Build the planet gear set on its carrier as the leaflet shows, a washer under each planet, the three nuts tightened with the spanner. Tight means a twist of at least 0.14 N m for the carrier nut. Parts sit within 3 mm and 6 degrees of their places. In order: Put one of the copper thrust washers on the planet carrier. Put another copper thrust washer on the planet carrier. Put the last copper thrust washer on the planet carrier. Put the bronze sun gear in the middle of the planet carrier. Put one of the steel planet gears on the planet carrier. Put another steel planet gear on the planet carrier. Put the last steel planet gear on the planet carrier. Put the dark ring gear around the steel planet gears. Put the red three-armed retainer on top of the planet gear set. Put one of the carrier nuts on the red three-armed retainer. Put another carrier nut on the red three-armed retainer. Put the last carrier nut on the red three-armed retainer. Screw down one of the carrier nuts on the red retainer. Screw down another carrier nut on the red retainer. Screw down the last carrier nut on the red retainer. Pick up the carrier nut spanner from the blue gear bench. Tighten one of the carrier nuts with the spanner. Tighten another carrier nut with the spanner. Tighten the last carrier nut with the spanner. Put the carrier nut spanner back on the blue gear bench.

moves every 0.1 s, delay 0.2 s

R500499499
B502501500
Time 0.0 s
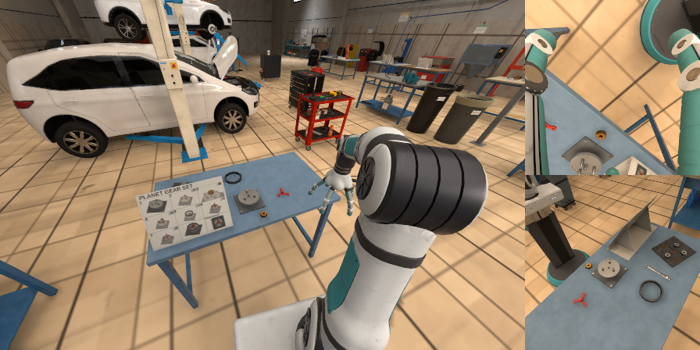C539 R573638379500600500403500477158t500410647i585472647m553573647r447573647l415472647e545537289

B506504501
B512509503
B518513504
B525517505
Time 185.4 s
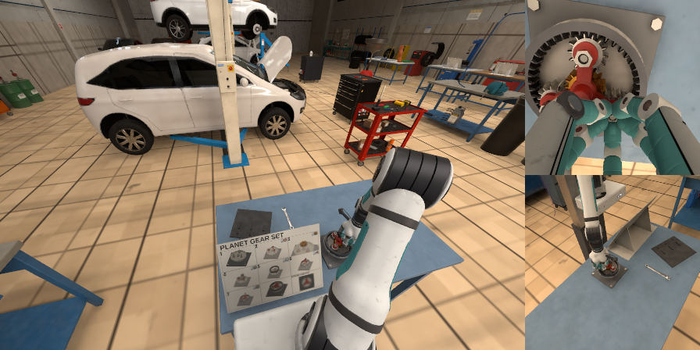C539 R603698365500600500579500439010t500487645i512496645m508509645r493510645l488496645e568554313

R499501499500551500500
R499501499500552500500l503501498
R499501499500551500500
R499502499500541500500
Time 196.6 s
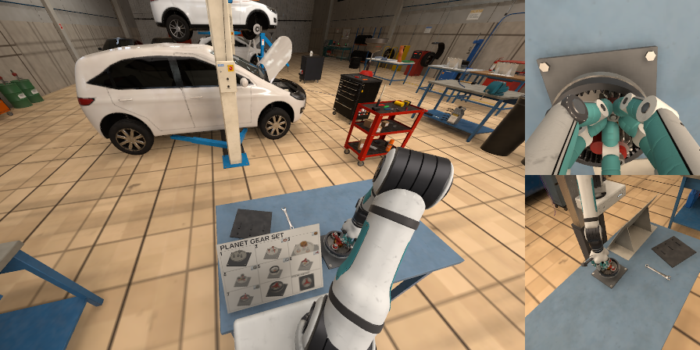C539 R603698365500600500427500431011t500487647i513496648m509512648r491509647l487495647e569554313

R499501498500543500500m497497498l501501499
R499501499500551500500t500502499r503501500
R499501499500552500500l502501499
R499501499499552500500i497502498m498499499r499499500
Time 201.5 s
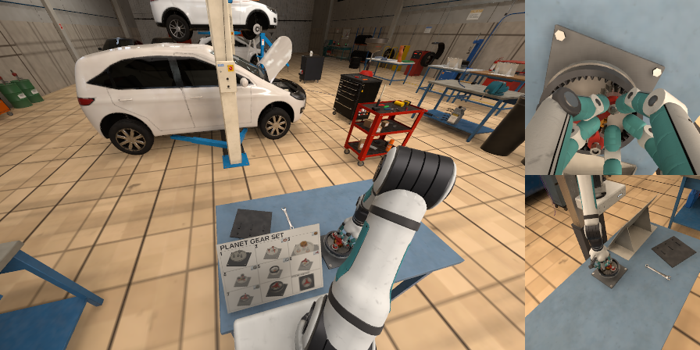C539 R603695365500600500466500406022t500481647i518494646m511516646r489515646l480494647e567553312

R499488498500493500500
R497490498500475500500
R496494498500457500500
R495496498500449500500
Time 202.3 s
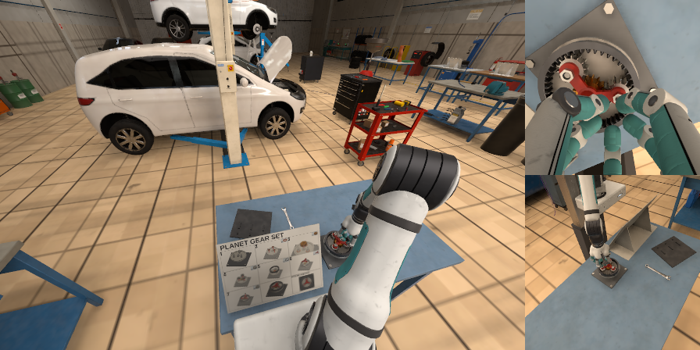C539 R601691364500600500541500409022t500481647i518494646m511516646r489515646l482494647e565550309

R494498498500447501500
R494498498500447501500
R495497498500448500500
R495497498500448500500
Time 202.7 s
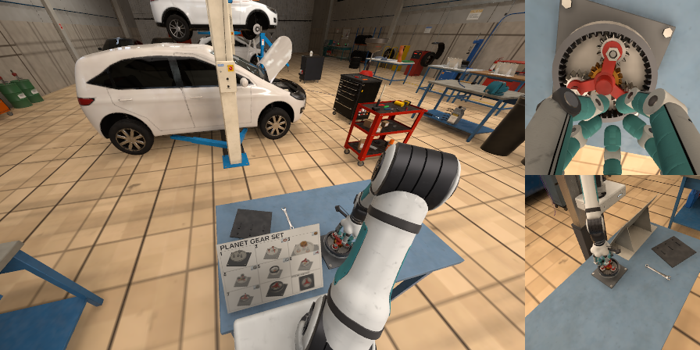C539 R598690363500600500594500466022t500481647i518494646m511516646r489515646l482494647e564549308

R494498498500447500500
R494499498500447500500
R495500498500448500500
R496500498500448500500
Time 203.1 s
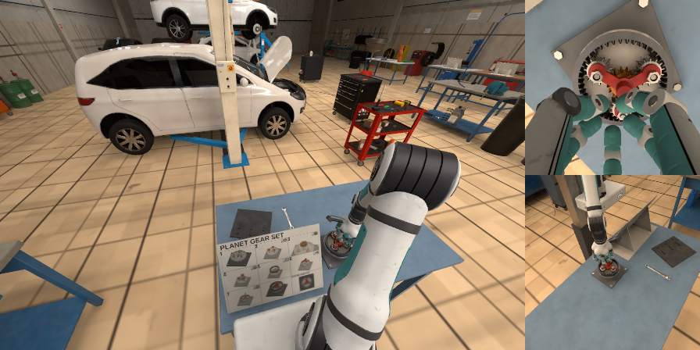C539 R596689363500600500585500553022t500481647i518494646m511516646r489515646l482494647e562548307

R496501498500447500500
R495502498500447500500
R495503498500448500500
R496503498500448500500
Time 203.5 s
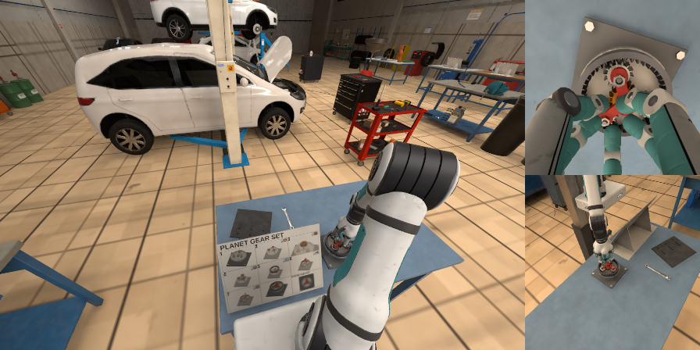C539 R594690363500600500522500598022t500481647i518494646m511516646r489515646l482494647e561548307

R496503498500447500500
R495503498500447500500
R495503498500447500500
R496503498500448500500
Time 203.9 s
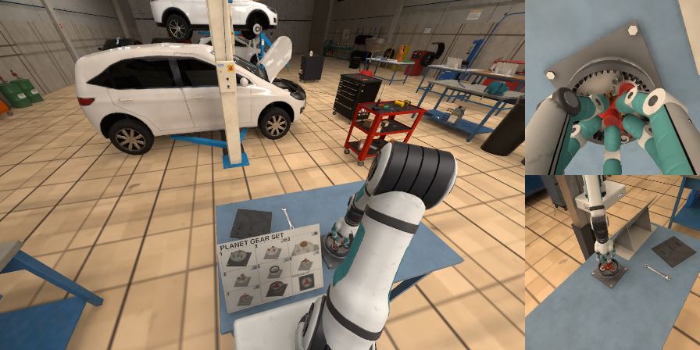C539 R592691362500600500454500589022t500481647i518494646m511516646r489515646l482494647e561548308

R496502498500448500500
R495502498500447500500
R495502498500447500500
R495503498500448500500
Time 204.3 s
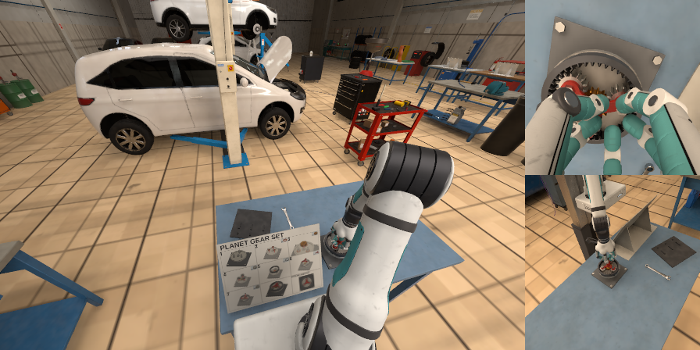C539 R590693362500600500404500529022t500481647i518494646m511516646r489515646l482494647e561548308

R495503498500447500500
R496503497500447500500
R497501498500463500500
R499500499501484500500
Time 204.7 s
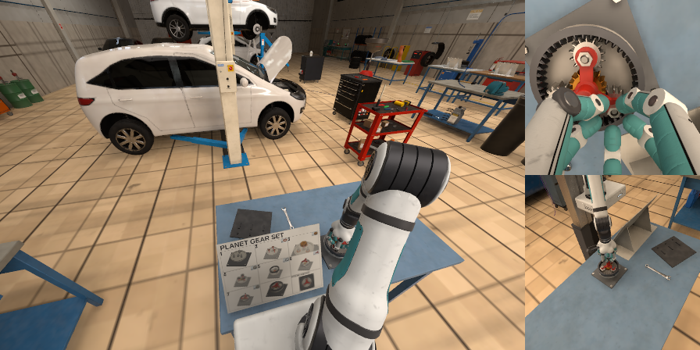C539 R588694361500600500413500451022t500481647i518494646m511516646r489515646l482494647e560548309

hold
hold
R500503499
R499507499
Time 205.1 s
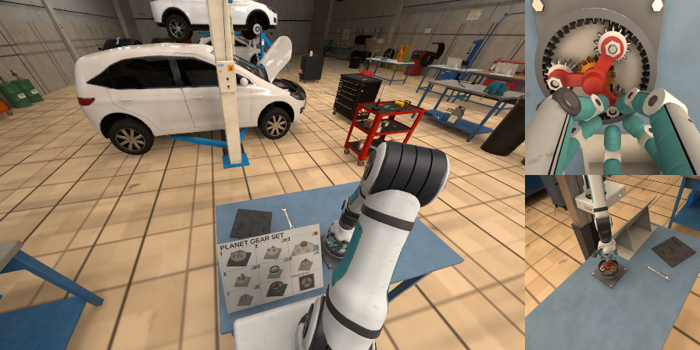C539 R587695361500600500435500424022t500481647i518494646m511516646r489515646l482494647e560548309

R499507499
R500505499
R500503499
hold
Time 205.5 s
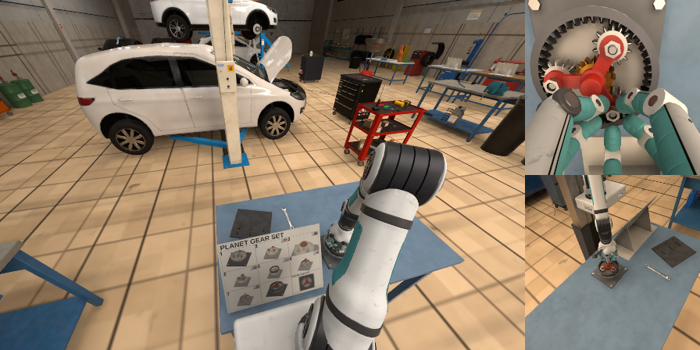C539 R587697361500600500435500424022t500481647i518494646m511516646r489515646l482494647e561550311

Rt500498501
Rt500500501i499500500m499499500r501499500l502501500
Rt500503501i496501500m497496500r503496500l505502500
Rt500504501l505502500
Rt500504500i496501500m497496500r503496500l505502500
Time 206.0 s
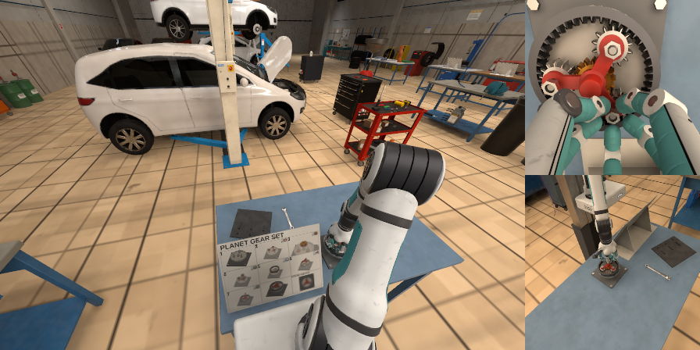C539 R587698361500600501435501424020t500483646i518494646m511515647r489515647l482494647e561550311

Rt500501499i498501499m499498499r501498499l503501499
Rt500504498i494502497m496494496r503495497l506502496
Ri495502497
Rt500503498m497496497
hold
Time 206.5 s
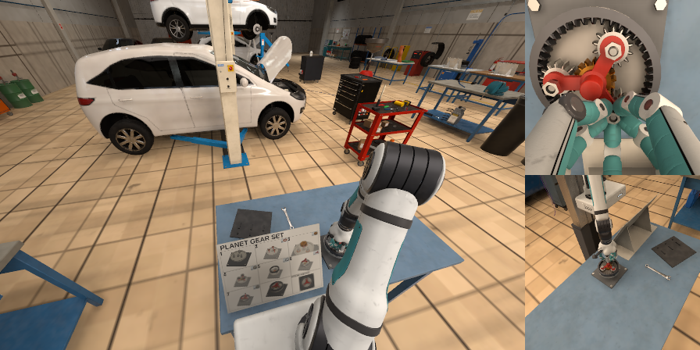C539 R587698361500600501435501424010t500487646i513495646m508512646r492510646l488496645e561550311

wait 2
R500500499499522500500
R500500499500544500500
R500500499500550500500
R500499499500551500500r502497498l503501499
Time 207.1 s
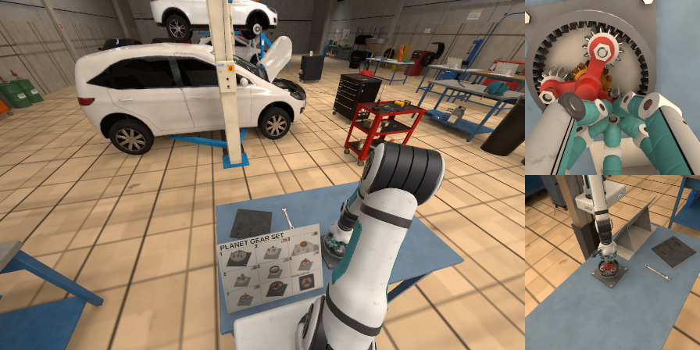C539 R587698361500600500419500441010t500487645i513495646m508511646r493510646l488496645e561550311

R499499499500551500500
R499500498500551500500
R499500498500551500500
R499500498500551501500
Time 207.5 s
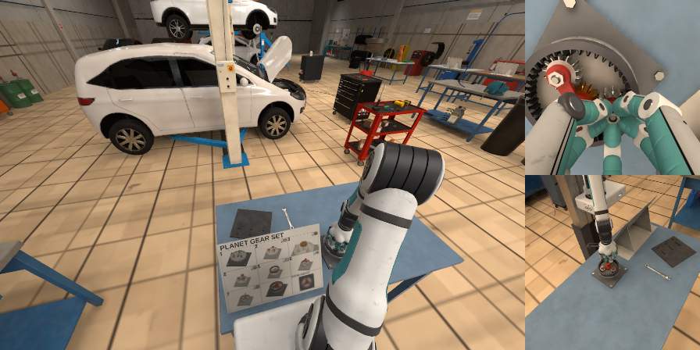C539 R587698361501600500401501514010t500487646i513495646m508511646r493510645l488496646e561550311

R499500498500552501500i496504498m499497499l503496499
R500500498500552500500m499499500l503493499
R500500499500551500500
R500500499500551501500t500505497i498500498l506496497
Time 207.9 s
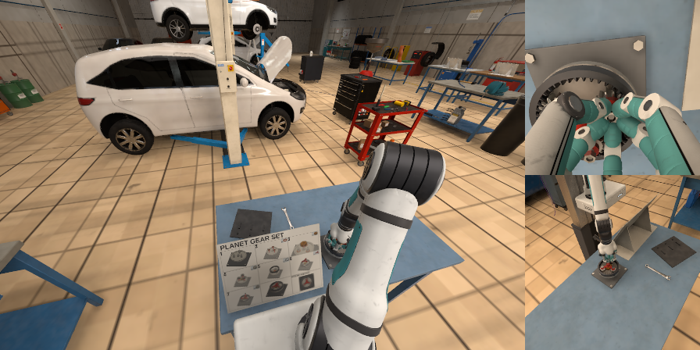C539 R587698361501600500440500580010t500485646i512496645m508510645r493510645l487499646e561550311

R500500499500551501500t500505498i498500499m498497498l506498497
R499500499500551500500
R499500499500551500500
R500501499500552500500i497501498r497495498l506503497
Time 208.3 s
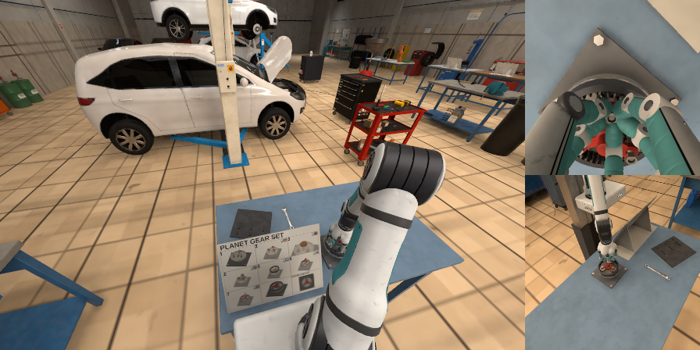C539 R587698361500600500512500599009t500486646i513496645m507510645r495511645l487494646e561550311

R500501498500552501500r496494498l506504497
R500500499500551501500r497493498
R500500499500551500500t500502499i498501499l503504498
R500500499500551500500
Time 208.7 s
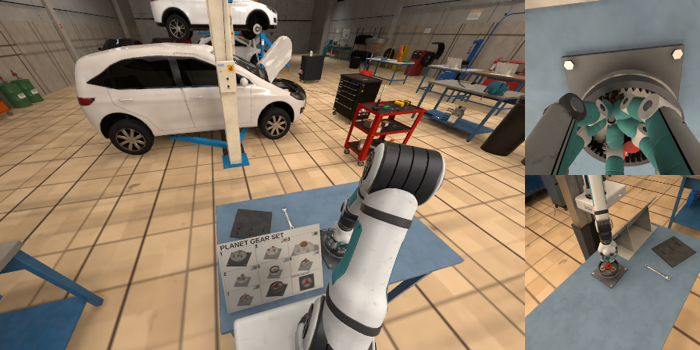C539 R587698361500600500584500554010t500488646i512496644m507510645r494512645l488494646e561550311

R500500498500551500500
R500500498500551500500m496501499l505505497
R500500498500551500500m494503500r500492497l505504497
R500500498500551500500i498500499m493503499r504492495
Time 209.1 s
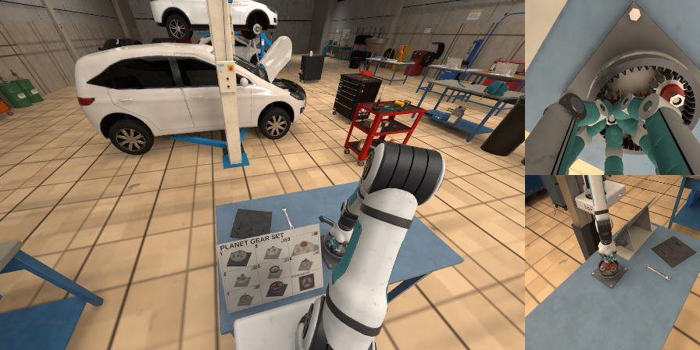C539 R587698361500600500599500489010t500488646i512496645m510506644r492512646l487495646e561550311

R500500498500552500500t500501499m492500498r505494496l504502498
R500500498500552500500r505496496
R499500498500551500500r505496497
R499500498500551500500t500502499i500503499l503502499
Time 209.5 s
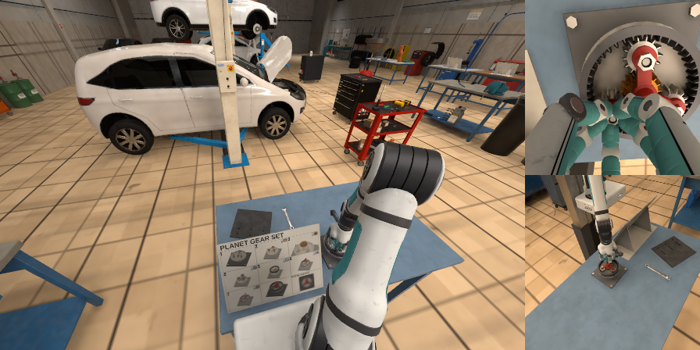C539 R587698361500600500563500422010t500487646i512496645m509510646r490510646l488495646e561550311

R500500498500551500500i502505500r505495497l502501499
R500500499500546500500i502507500m494495495
R500500499500528500500i499507499m497494496r503496497
Ri497506498m498495497
